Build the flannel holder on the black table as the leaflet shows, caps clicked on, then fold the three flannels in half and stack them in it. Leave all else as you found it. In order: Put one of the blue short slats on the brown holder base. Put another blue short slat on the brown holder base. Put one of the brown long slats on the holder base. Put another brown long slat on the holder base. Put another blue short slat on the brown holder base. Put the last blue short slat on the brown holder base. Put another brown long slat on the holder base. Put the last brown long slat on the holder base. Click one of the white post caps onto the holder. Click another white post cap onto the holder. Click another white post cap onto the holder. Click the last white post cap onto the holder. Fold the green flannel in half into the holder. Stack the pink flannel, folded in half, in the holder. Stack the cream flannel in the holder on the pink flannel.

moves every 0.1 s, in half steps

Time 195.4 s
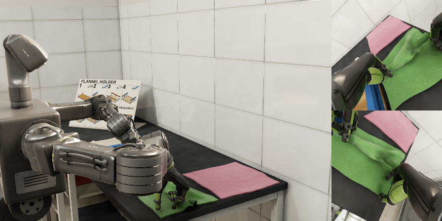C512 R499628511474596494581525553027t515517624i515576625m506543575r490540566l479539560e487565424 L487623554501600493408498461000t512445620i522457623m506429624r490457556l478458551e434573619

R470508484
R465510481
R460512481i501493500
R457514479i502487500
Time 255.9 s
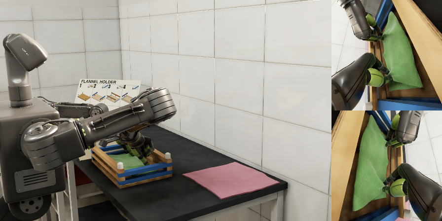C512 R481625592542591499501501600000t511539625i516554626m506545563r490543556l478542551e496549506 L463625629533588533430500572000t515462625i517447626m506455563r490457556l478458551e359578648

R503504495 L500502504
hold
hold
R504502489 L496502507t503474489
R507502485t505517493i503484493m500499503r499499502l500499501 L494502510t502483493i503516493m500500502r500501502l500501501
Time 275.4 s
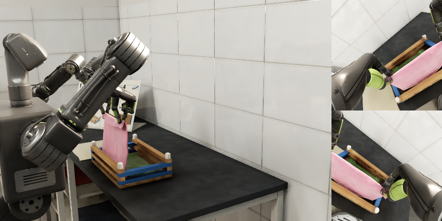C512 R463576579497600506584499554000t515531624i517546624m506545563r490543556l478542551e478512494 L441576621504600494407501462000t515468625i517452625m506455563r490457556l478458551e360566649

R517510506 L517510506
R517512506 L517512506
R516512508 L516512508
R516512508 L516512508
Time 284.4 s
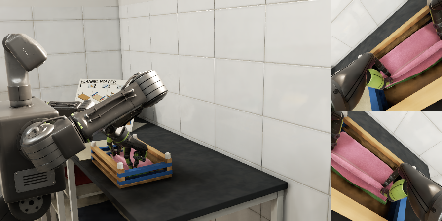C512 R470622583497600506584499554000t515531624i517546624m506545563r490543556l478542551e489538510 L448622625504600494407501462000t515468625i517452625m506455563r490457556l478458551e352578647

R498482496 L498482496
R498482496 L498482496
R495480497 L496482495
R491480495 L494480494
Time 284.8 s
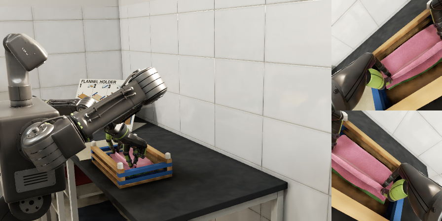C512 R470618583497600506584499554000t515531624i517546624m506545563r490543556l478542551e489535509 L448619625504600494407501462000t515468625i517452625m506455563r490457556l478458551e352577647

R491482492 L492480493
R491484492 L491482492
R485488491 L486488489
R481496489 L482496487
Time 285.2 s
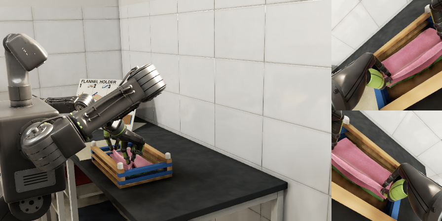C512 R468616581497600506584499554000t515531624i517546624m506545563r490543556l478542551e488533509 L446616623504600494407502462000t515468625i517452625m506455563r490457556l478458551e351575646

R486502492 L486502492
R496508495 L495506497
R501510498 L501510498
R503510499 L503510499
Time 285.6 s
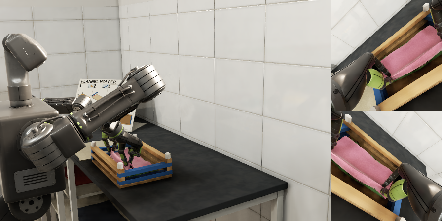C512 R466617581497600506584499554000t515531624i517546624m506545563r490543556l478542551e488534509 L444617623504600494407501462000t515468625i517452625m506455563r490457556l478458551e349575646

R506510501 L506508501
R508510502 L508508502
R509508501 L509510501
R509508501 L509510501
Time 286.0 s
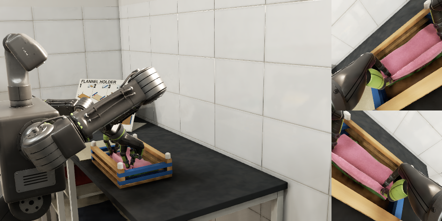C512 R468620581497600506584499554000t515531624i517546624m506545563r490543556l478542551e489536510 L446620623504600494407501462000t515468625i517452625m506455563r490457556l478458551e350576646

R510508503 L508508502
R510508503 L507508504
R508508502 L507508504
R508508502 L507508504
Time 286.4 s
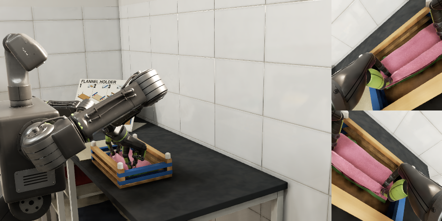C512 R470621582497600506584499554000t515531624i517546624m506545563r490543556l478542551e489537510 L448622624504600494407501462000t515468625i517452625m506455563r490457556l478458551e352577646

R504506500
hold
hold
R501504498 L500504500
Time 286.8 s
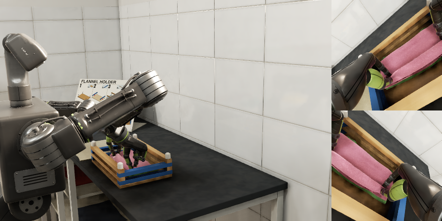C512 R470622583497600506584499554000t515531624i517546624m506545563r490543556l478542551e489538510 L448622625504600494407501462000t515468625i517452625m506455563r490457556l478458551e352578647

R501508498 L500508500
hold
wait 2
Rt502523493i503483492m500500501r500500501 L502504501t502476491i503517491r500500501
R504502498t501510497i500500499m500499505r500500503l501499503 L504504500t501490496i500501498m500501505r500501504l500500503
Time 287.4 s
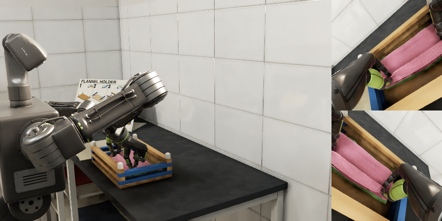C512 R470623583497600507584499554000t515531625i517547624m506545563r490543556l478542551e490538511 L448623625504600494407502462000t515468625i517452625m506455563r490457556l478458551e352578647

R506502501t500496499i498521502m500499509r500498507 L506504501t500505499i498481502m500499507r500502507l501502507e506494501
R508504502t500491500i498525502m500501508r500498508l501498507 L508502502t500511500i498477501m500501510r500502508l500501505e506496501
Rt500488500i498525500m500500506 Lt500514500i498476500
Rt499489501i498519499m500499503r500499503 Lt500513500i499482499r500501503l500500502
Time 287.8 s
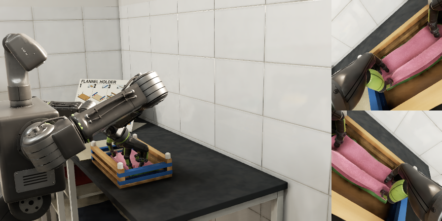C512 R471623583497600506584499554016t516525624i516567625m506545572r490541564l479539558e490539511 L449623625504600494407501462015t515475624i516433625m506457573r490460564l478460557e353578647

Rt499492500i498514498m500499501r500500502l500500502 Lt500509500i499487499r500500502
R501498498t500498500i499509499m500500501r500500501 Lt500506500i499492500
Rt500502500i500504500r500500501 Lt500497500i500496500l501501501
Ri500501501 Lt500486499i501509500m500500499r500500498l501501500
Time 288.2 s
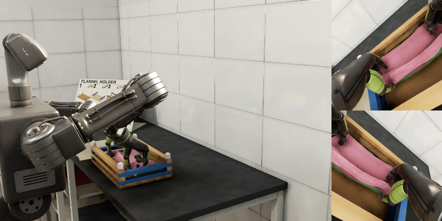C512 R471623583497600506584499554028t515519624i514580624m506544574r490541566l479539560e490539511 L449624625504600494407501462029t515483624i515421624m506457574r490460566l478460559e353578647

Ri500499501 Lt501478496i502518498m500500497r500500497l501500498
Rt500501500i500497501 Lt502476494i503523496
Ri500497501 Lt501483495m500500497r500500497l501500497
Ri500496501 Lt500495499i500505499m500500497r500500497l501500498
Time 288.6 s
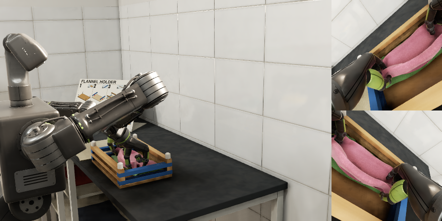C512 R472623584497600506584499554025t515521624i515578625m506544574r490540566l479539560e490539511 L450624626504600494407501462000t517461620i517439622m506457571r490460563l479460557e353578647

Ri500496500 Lt499501501i499500501m500500497l500500498
Ri501495500 Lt499503502i499498502m500500497r500500497l500500498
Ri501495500 Li499498501m500500497l500500498
Li499498501r500499498l500499498
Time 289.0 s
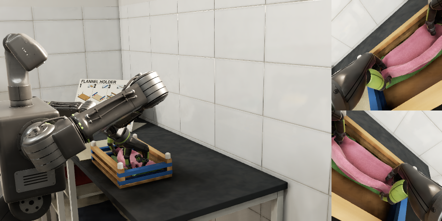C512 R472623584497600506584499554023t515521624i515574625m506544574r490540566l479539560e490539511 L450624625504600494407501462001t516463622i516438624m507457567r490460560l479460554e353578647

Lt500501501i499498501m500499499l500499500
Rt500506499i500494499m500500499r500500499l500500499 Lt500502501i500497501m500499501r500499501
Rt501510498i501491498m500500497r500500497l500500497 Li500498501m500500503l500500502
R496494495t500506499i500494499 L498496499m500500504r500500503l501501502
